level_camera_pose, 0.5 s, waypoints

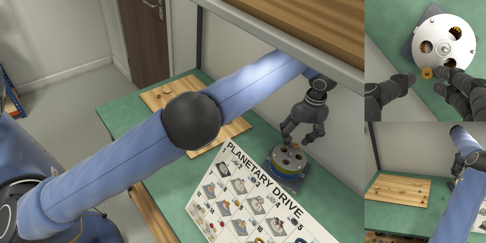R 389 729 626, 0 100 0, -100 0 10, 28, tips 0 -26 177, 15 25 178, -15 24 178. Base. Camera 844, -1 71 71, 100 2 0
R597682407500600500400500510028t500500500i500500500m500500500 B500500500

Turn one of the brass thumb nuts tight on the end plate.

R596682406500600500437500422028i500499499m500501500
